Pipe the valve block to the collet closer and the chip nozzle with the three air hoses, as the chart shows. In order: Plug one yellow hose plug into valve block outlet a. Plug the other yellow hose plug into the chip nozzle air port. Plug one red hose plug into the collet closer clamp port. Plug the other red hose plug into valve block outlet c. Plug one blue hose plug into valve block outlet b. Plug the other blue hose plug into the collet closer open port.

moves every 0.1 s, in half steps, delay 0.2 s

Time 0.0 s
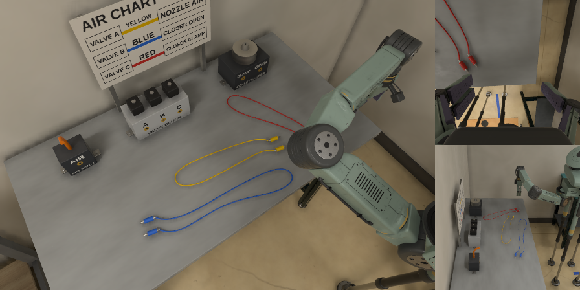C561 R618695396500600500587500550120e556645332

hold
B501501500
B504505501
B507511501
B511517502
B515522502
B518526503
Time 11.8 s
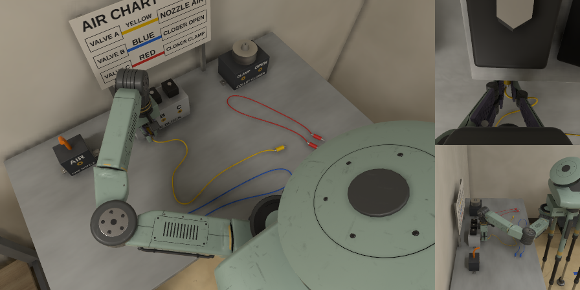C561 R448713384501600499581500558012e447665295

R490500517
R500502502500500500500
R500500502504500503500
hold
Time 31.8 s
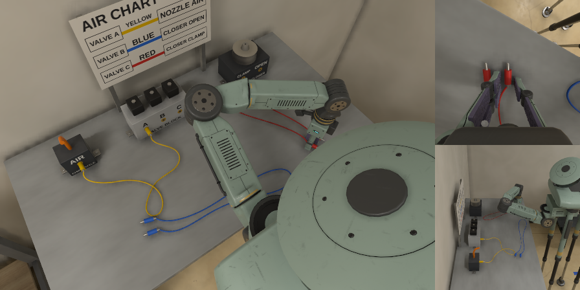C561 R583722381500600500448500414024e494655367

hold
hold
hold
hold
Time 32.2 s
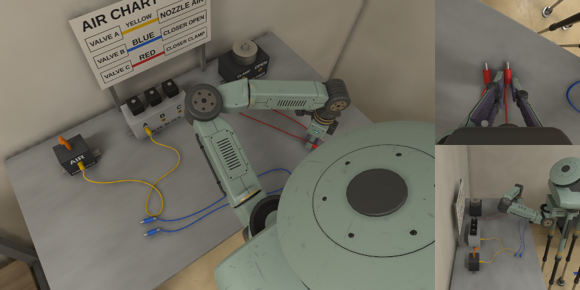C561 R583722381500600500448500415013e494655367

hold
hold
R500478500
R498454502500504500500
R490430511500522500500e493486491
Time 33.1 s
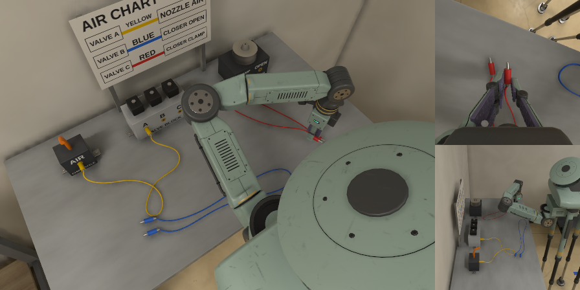C561 R581710383501600500435500424012e492652365

R460500543500604502500e480542501
R460502543500604500500e479522493
R460500545500604500500e479508489
R460500545502604500500e483504490
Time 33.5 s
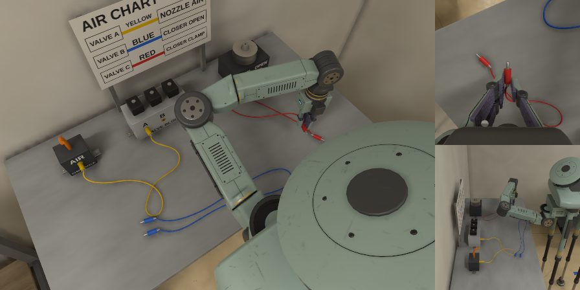C561 R573707392500600500401500484012e488660365

R460502545502604500500e482494485
R460502545502606500500
R462500545500604500500e489502492
R460500545500604500500e489496490
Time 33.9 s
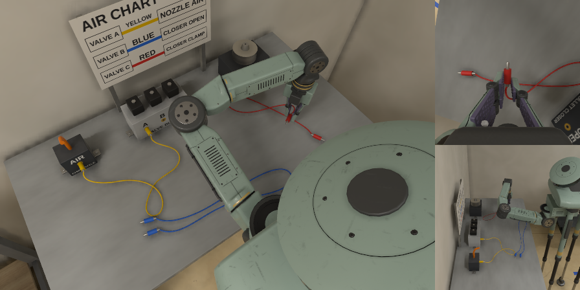C561 R564707401500600500417500556012e484661363

R460498543502602500500
R460500543502604500500e493502495
R460502545500604500500e497494496
R457502547500604500500
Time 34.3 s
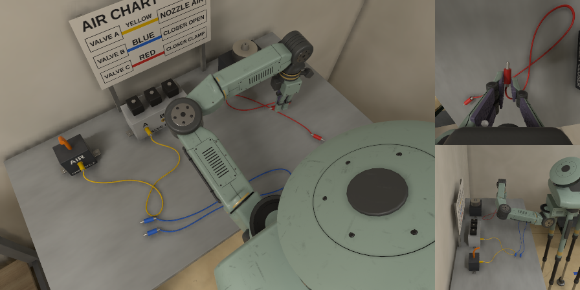C561 R556707410500600500478500598012e482662361

R457502547502602500500
R462506545502592500500e500506502
R464508544502576500500e502488498
R466516546502554500500
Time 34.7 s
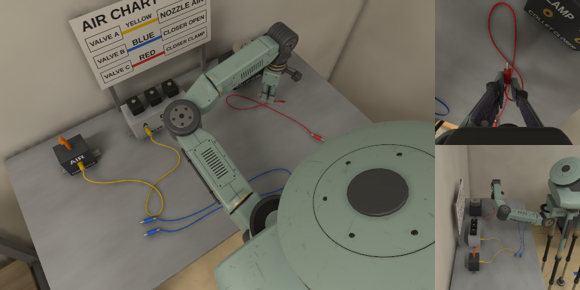C561 R547707420501600500549500587012e481664361

R464526546502534500500
R468526542500518500500
R475516535
R484506528
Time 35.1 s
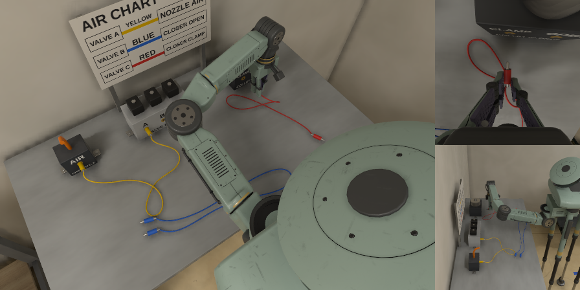C561 R540711429501600500580500559012e481664362

R487502520
hold
hold
R500500500
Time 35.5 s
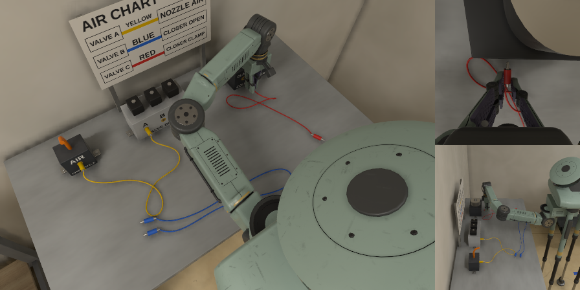C561 R536713436501600500582500557012e483666363

hold
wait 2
R500500502
R497498506
R495496507
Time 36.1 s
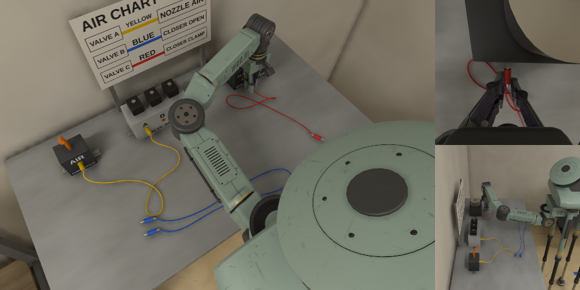C561 R535713436501600500582500557012e483666363

R493496509
R493498509
R495500509
R495500509
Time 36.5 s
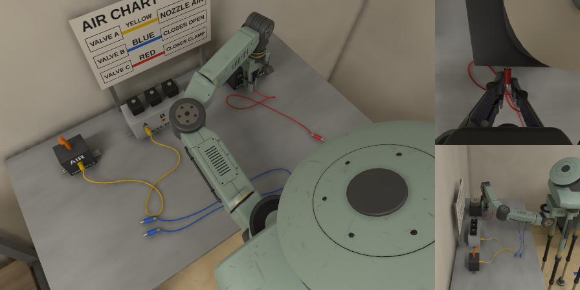C561 R534712437501600500582500557012e484665364

R494500511
R492500511
R492500511
R492500513
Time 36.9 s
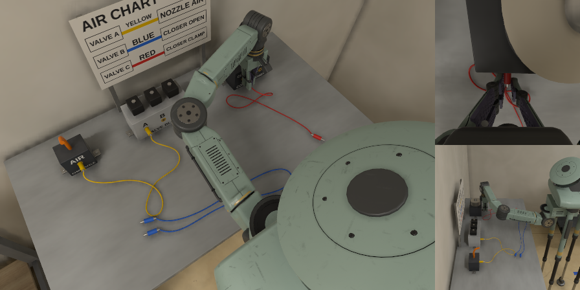C561 R533712439501600499582500557012e484666364

R490500515
R490500517504500503500
R489500519
R489500519
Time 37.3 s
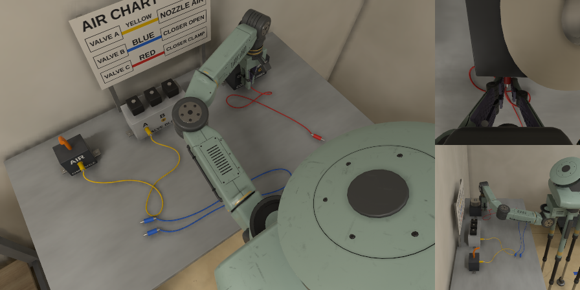C561 R533712440501600498582500557012e485666365

R500502502500500500500
R500500500504500501500
hold
hold
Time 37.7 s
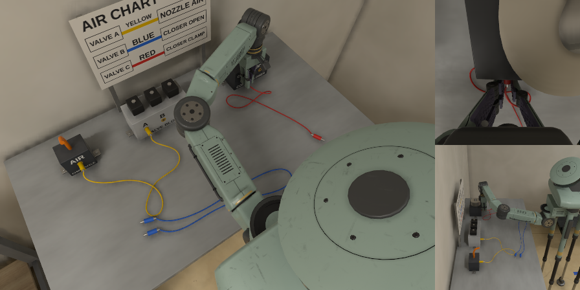C561 R532712441501600498582501557012e486666366

hold
hold
R500498502502500500500
R500498500
hold
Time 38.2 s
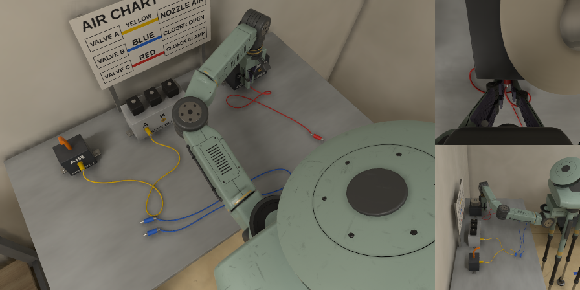C561 R532713440500600499582500557012e485666365

hold
R502498498
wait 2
R502498498500500500517
R500498500
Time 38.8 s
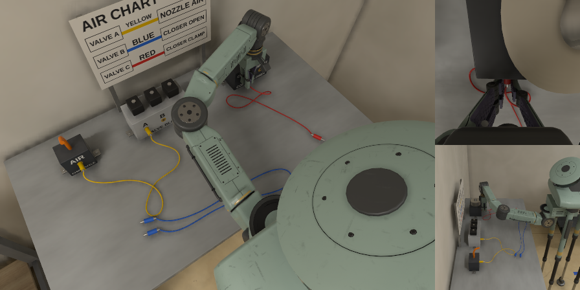C561 R532713440500600500582500557012e485665365

hold
hold
R500500500
hold
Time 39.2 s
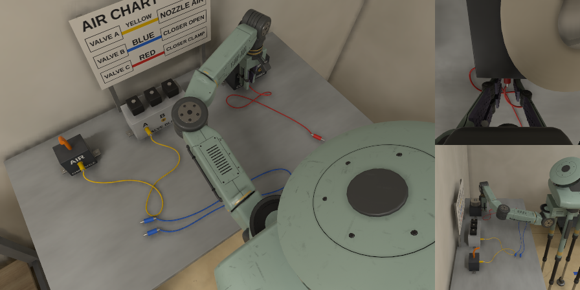C561 R532712440500600500582500557028e485665365

hold
hold
R505480493
R513460480500498500500
R532456456502488500500
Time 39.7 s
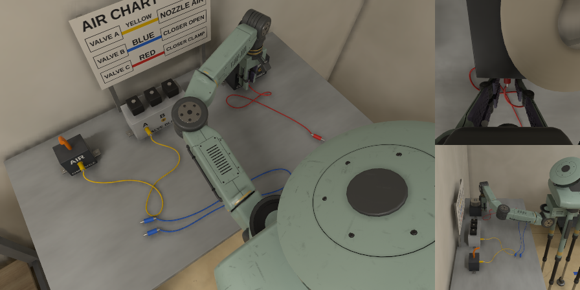C561 R532712440500600500582500557030e485665365

R549468436502472500500
R557482433500442500500
R554492443498412500500
R550498454498400500500
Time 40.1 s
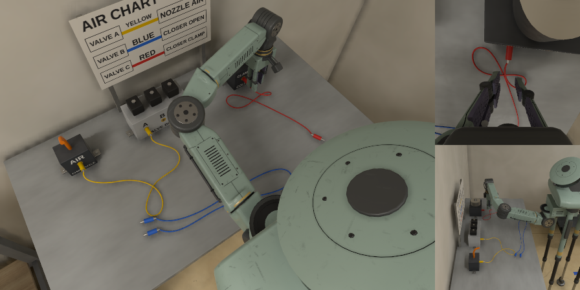C561 R540704430500600501573499568030e483661362

R548500460498394500500
R545500462498396500500
R543498461500398498500
R543500463500398498500
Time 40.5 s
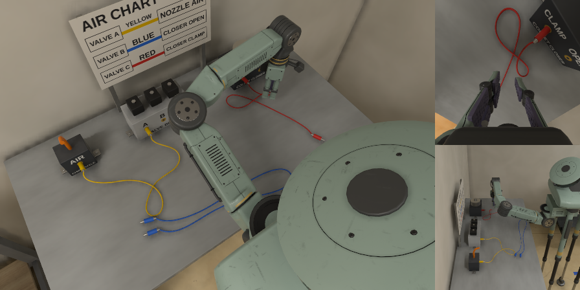C561 R549704422499600501519499598030e484655361

R543500463500396500500e510492503
R543500463498396500500e511502510
R545502464500396498500e511510512
R545500462500394500500e515494508
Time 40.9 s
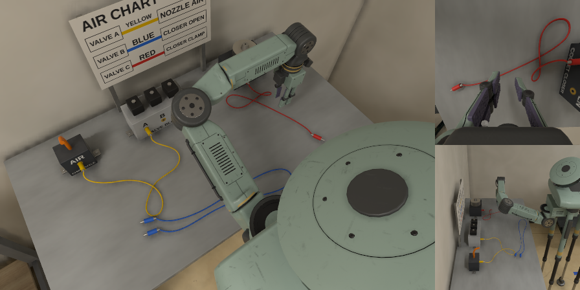C561 R559704413499600500441499581030e486650360

R543500461500398500500e515500510
R543500463500396500500e519496511
R543502463498396498500e516510514
R543500463498398498500e519498511
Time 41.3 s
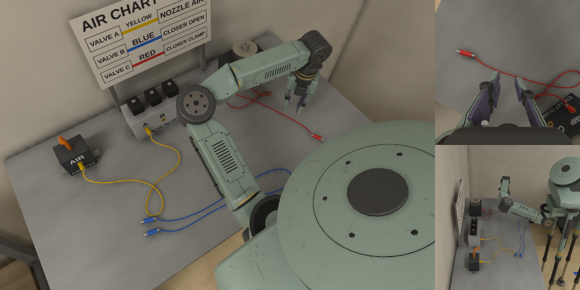C561 R568704405499600500402499518030e489650362

R545500462500398500500e520506515
R548504460500400500500e524498513
R545510462500410500500e524514519
R543518463498430500500e524514519
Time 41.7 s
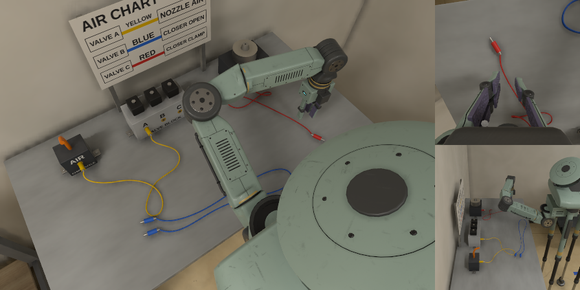C561 R578704397500600500415500448030e493650365

R541526467498452500500e526510518
R527524477500474500500
R518516484
R507506495
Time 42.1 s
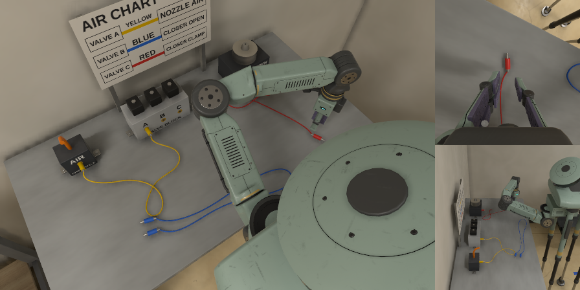C561 R585707391500600499444499417030e498652368

hold
hold
hold
hold
hold
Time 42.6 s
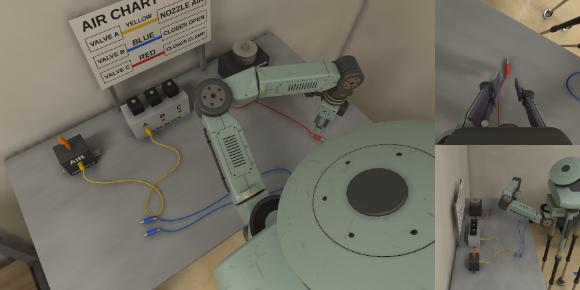C561 R588709389500600500448500415030e500652369

hold
R500522498500500500497
R500542498500500500507
R500552500
R500548500
R500536500
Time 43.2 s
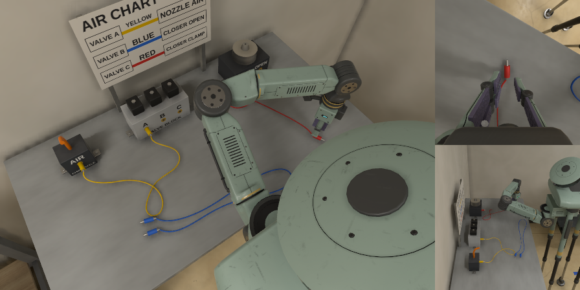C561 R588715389500600500448500415027e500654369

R500524500
hold
hold
R500500500
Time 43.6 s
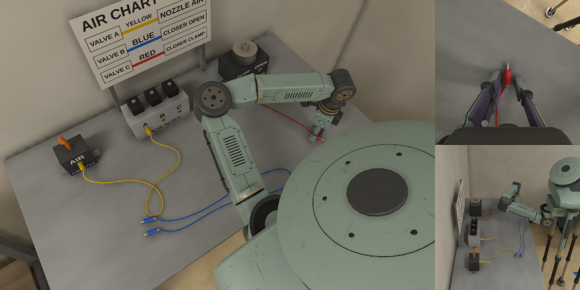C561 R588722389500600500448500415027e499657371

R500500500500500500480
R500502500
hold
hold
hold
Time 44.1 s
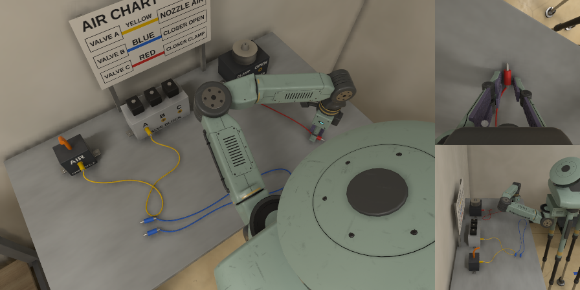C561 R588722389500600500448500415020e499657371

hold
hold
hold
hold
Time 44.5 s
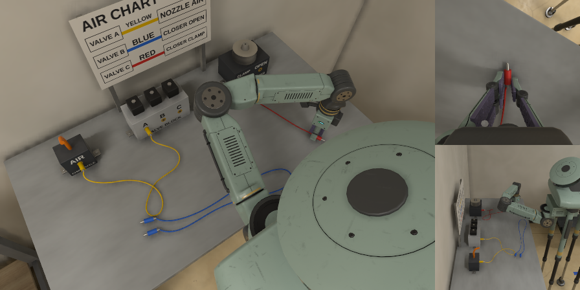C561 R588722389500600500448500415013e499657371

hold
R500478500
R496452499500504500500
R478430501500522500500e482484485
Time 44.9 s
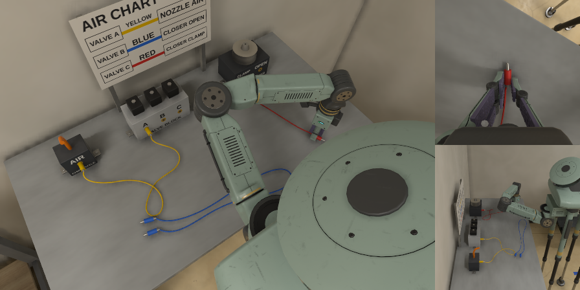C561 R588722389500600500448500415012e499657371

R454428500500544500500
R426450498500572500500
R406476497500594500500
R395496498498602502500
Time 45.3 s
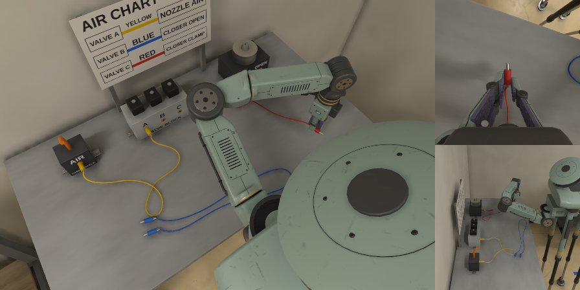C561 R581708389501600500430501428012e495654368

R393502498498606502500e420526447
R393504498500606502500e424514437
R393502498500606502500e427504430
R397502498500604500500e434524435
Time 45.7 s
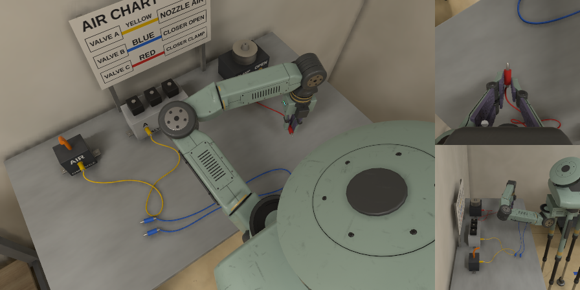C561 R560707388500600499400500494012e479660358

R397502498500606500500e439514427
R395502498500606502500e443520428
R395498498500606502500
R397500498500604502500e454530433
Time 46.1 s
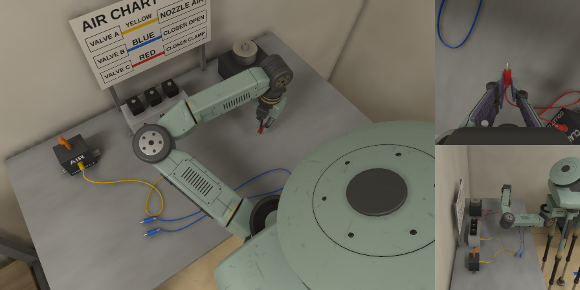C561 R539707388500600500422500563012e464664344

R399502499500600502500e463516432
R399500499500600502500e468516435
R399500499500602500500e471506430
R399500499500600500500e478482426
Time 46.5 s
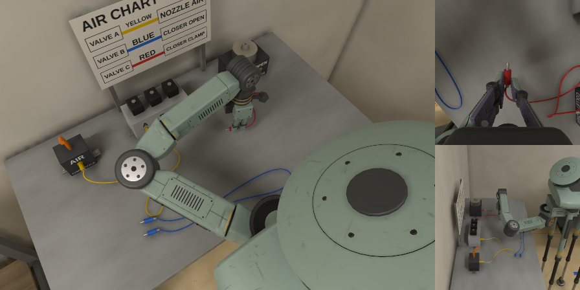C561 R517707387500600500485500599012e454669329

R401500499500598502500e482490437
R407502502500590502500e487490446
R412508506500582500500e494472451
R427514517502562500500e500468468
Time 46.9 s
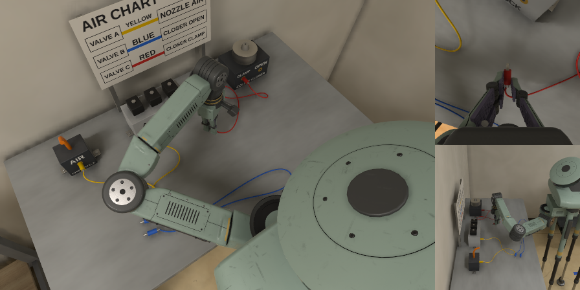C561 R496707387500600500553500585012e449669315

R444522529502540502500e499496492
R459524537502520502500
R471520536
R480510530
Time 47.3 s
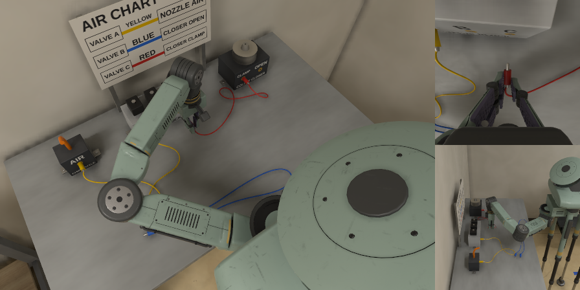C561 R483710390500600500580500560012e448665308

R487504520
R492502513
hold
hold
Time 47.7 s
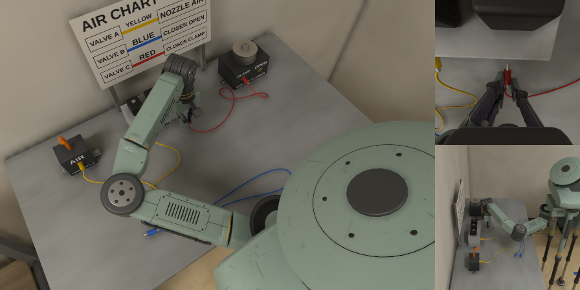C561 R478713397500600501582500558012e449667312

hold
hold
R500498502
R499498506
R499496510
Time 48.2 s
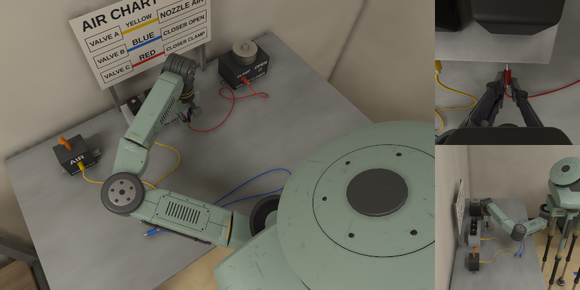C561 R478713397500600501582500558012e449667313

R497498510
R495498509
R495500509
R495500509
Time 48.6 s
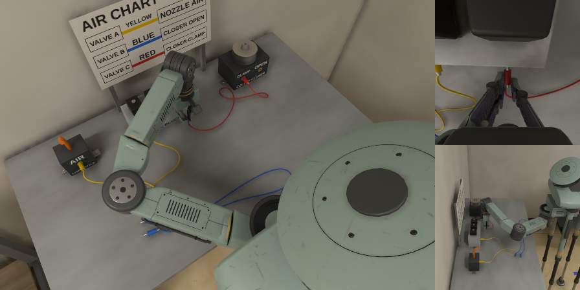C561 R478712399500600501582500558012e449667314

R493500509
R493500509
R494498511
R492498513
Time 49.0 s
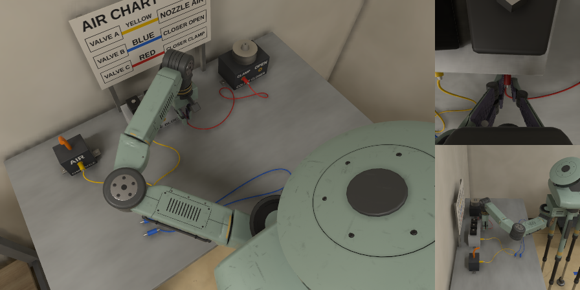C561 R476713401500600500581500558012e450667316

R492498513
R490498515
R490498517
R489498519
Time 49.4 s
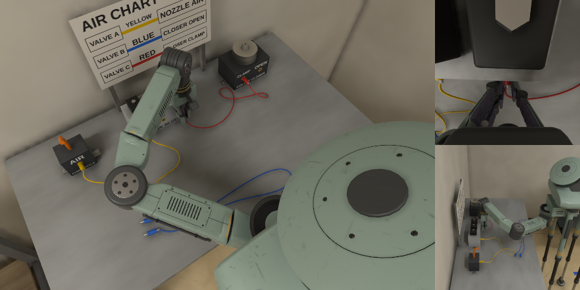C561 R475712402500600499582500558012e450667317

R489498519
R500502502500500500500
R500500500504500501500
hold
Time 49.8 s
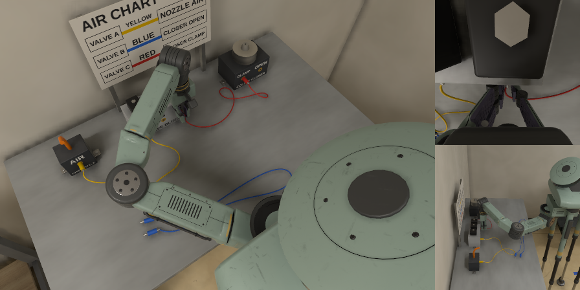C561 R475712403501600498582500558012e451667319

hold
hold
hold
R502498502502500502500
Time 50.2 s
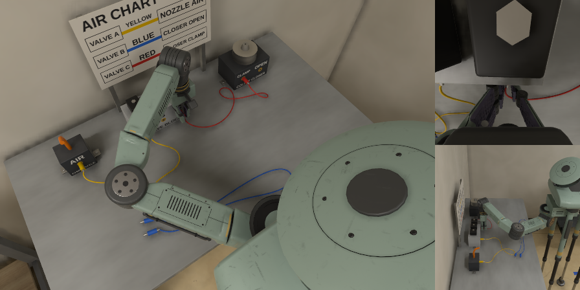C561 R475713403501600499582500558012e450667318

R502498500
hold
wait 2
R502496498
hold
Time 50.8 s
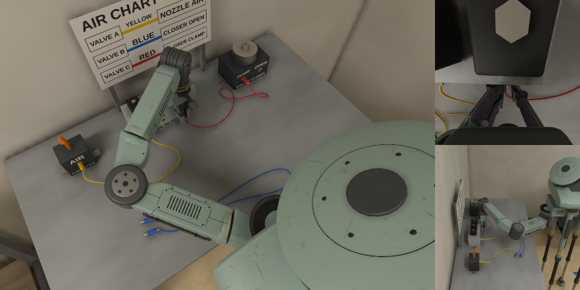C561 R475713403500600500582500558012e450667317

hold
R502498498502502500518
R502498500
R500498500500500500500
hold
R500500500
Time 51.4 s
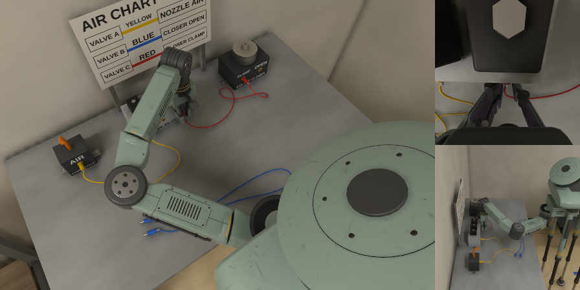C561 R475712403500600501582500557021e450667317

hold
hold
hold
R503482494
R510464483e504462484
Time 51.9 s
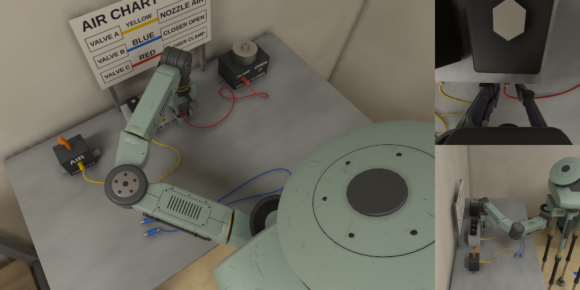C561 R475712403500600500582500558031e450667317

R522458457500496500500e502446458
R528468429500490500500e496458437
R511478403500476498500
R489488386500458498500
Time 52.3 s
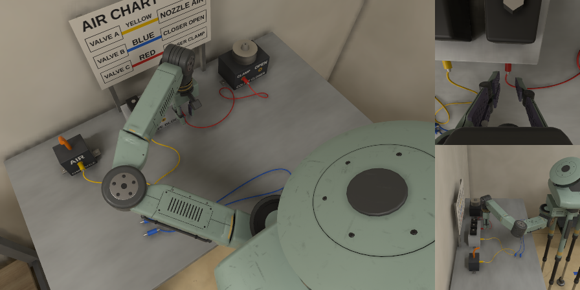C561 R478706397499600500581500559031e451660314

R469494381498446498500
R463498382498442498500
R461502384498442500500
R459502382498442500500
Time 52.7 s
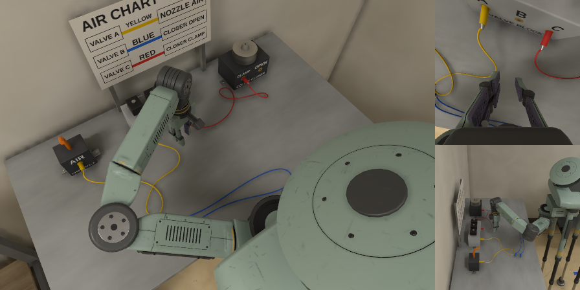C561 R475703374500600501559499581031e449657291

R459502384498442498500
R457502381498440498500
R457502381498440500500e557498374
R459504382498444500500
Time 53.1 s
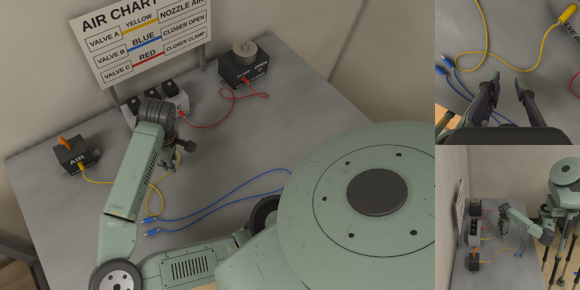C561 R467704350500600501521499598031e454657264

R462508390498450500500
R465514402498458500500
R472518424498470500500
R481522445498482500500
